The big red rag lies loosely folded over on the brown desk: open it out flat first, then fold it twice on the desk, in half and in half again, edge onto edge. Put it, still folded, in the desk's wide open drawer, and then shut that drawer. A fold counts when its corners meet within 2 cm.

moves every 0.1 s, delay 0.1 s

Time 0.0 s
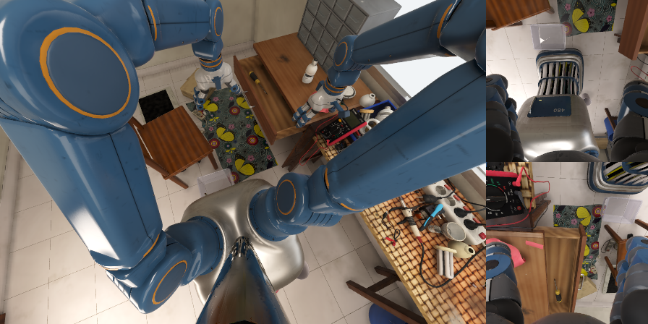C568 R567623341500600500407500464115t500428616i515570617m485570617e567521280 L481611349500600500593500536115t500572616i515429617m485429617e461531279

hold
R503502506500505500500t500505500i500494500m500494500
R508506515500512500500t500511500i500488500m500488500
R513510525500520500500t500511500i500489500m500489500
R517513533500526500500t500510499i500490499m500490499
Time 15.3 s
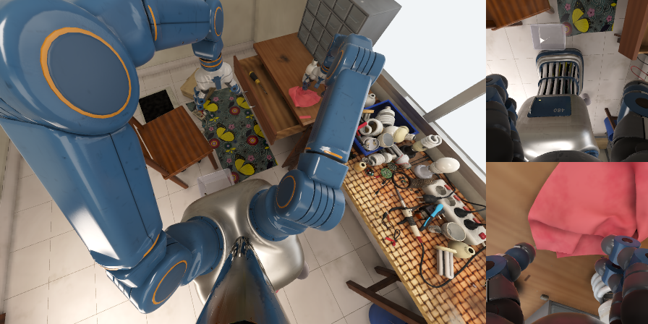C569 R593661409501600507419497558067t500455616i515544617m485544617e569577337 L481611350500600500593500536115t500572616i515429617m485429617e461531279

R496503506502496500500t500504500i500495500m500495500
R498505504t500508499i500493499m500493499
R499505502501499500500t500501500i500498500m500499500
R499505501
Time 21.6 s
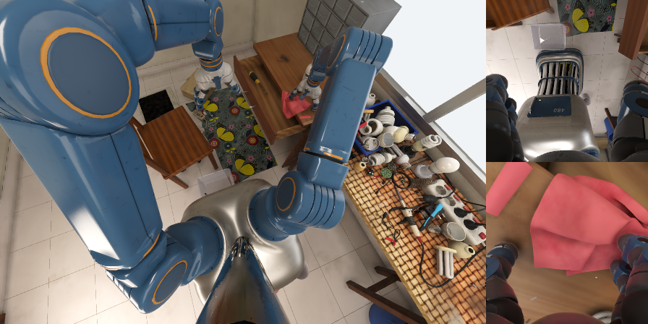C568 R580668396499600501425499567102t500437616i518561617m485562618e565568336 L481611350500600500593500536115t500572616i515429617m485429617e461531280

Ri500499501
hold
Ri499499500
hold
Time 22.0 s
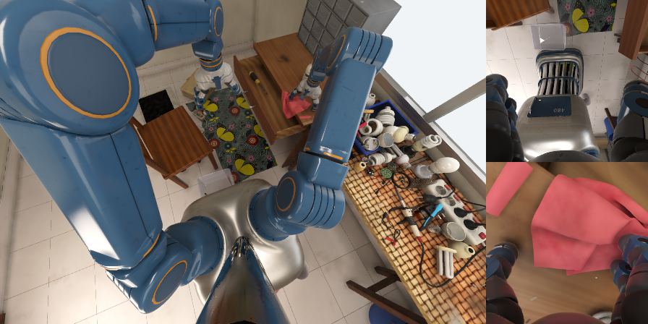C568 R580668396499600501425499566102t500437616i517561618m485562618e565568336 L481611350500600500593500536115t500572616i515429617m485429617e461531280

Ri499499500
Ri499499501
Ri498499501
hold
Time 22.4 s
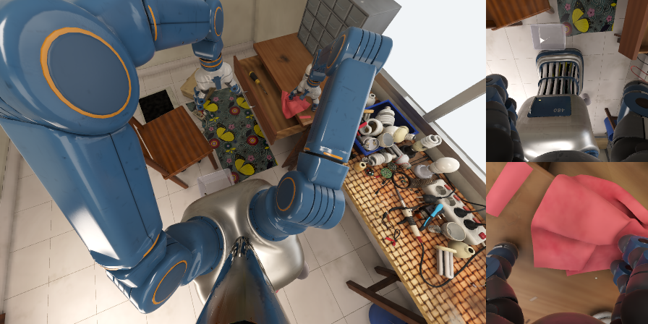C568 R579669396499600500425499566102t500437616i517561617m485562618e565568336 L481611350500600500593500536115t500572616i515429617m485429617e461531280

hold
hold
R499503503499494499500i498499500m500499499
R499503506499488499500
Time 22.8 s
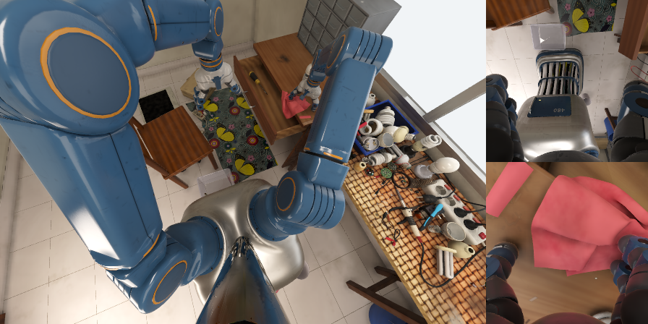C568 R579668396499600500425499566102t500437616i516561617m485562618e565568336 L481611350500600500593500536115t500572616i515429617m485429617e461531280

R500504507499486499500i498500501
R501504507499485499500i499500501m500501500
R501504507499485499500
R500504508499485499500
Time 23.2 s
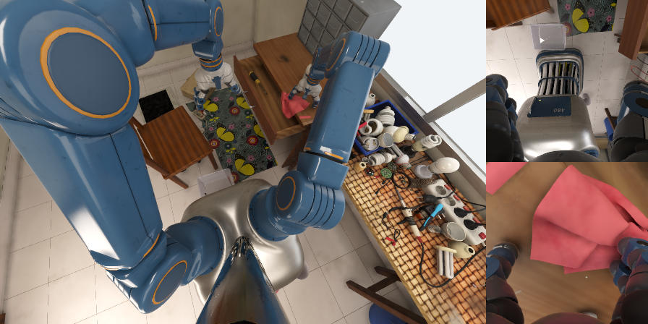C568 R580669399498600500413498550102t500437616i514562617m485561617e566571337 L481611350500600500593500536115t500572616i515429617m485429617e461531280

R499504508499485499500
R500504508499485499500i501499500
R499504508499485499500
R499504507500486499500i502498500
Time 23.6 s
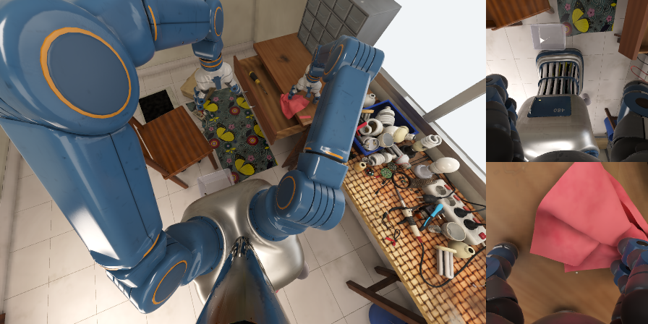C568 R580669402498600499404498529103t500437616i513562617m485562617e567575338 L481611350500600500593500536115t500572616i515429617m485429617e461531280

R499504504500491499500i502498501
Rt500501501i502498501
Ri503498501
hold
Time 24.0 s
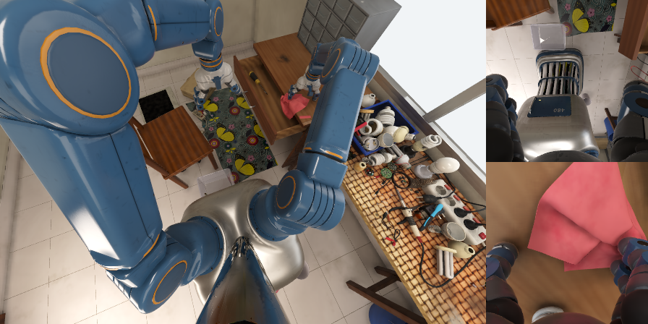C568 R580669404498600499401498517103t500437616i514562617m485562617e567578338 L481611350500600500593500536115t500572616i515429617m485429617e461531280

hold
R500504499500499499500
hold
hold
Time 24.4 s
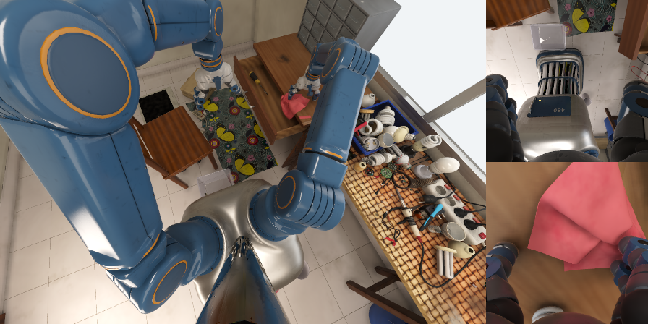C568 R580669405498600499401498517103t500437616i515562617m485562617e567578338 L481611350500600500593500536115t500572616i515429617m485429617e461531280

hold
hold
Ri503497501
hold
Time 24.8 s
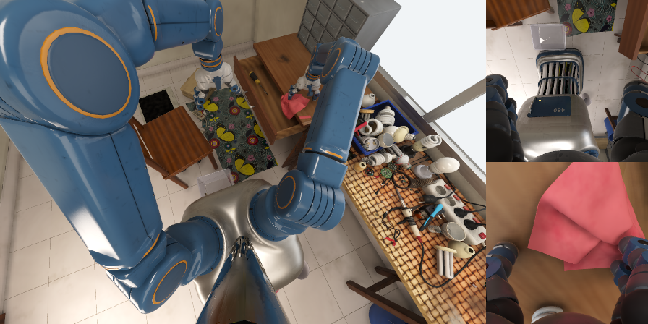C568 R580669405498600500401498516103t500437616i515562617m485562617e567578338 L481611350500600500593500536115t500572616i515429617m485429617e461531280

hold
Ri502496501
R500504499t500502500
hold
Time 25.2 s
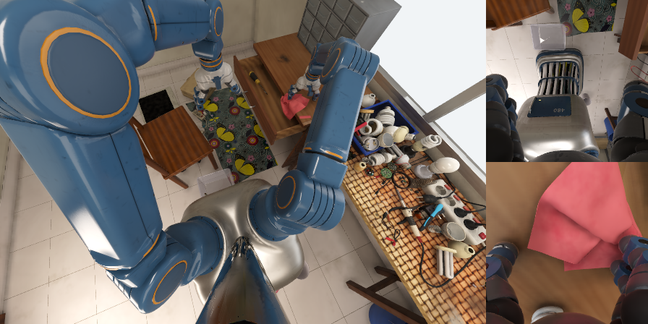C568 R579669405498600500401498516103t500437616i516562617m485562617e567578338 L481611350500600500593500536115t500572616i515429617m485429617e461531280

hold
Ri501496501
Rt500501500
R501504499499500499500
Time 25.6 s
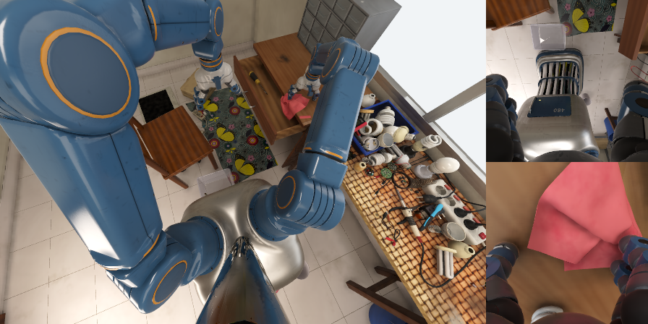C568 R579669405498600500401498516102t500437616i516562617m485562617e567578338 L481611350500600500593500536115t500572616i515429617m485429617e461531280

R508504499500505498500i501495501
R517504499500512497500
R523504498500516498500i499495501
R523504498500517498500i498494501m500499501
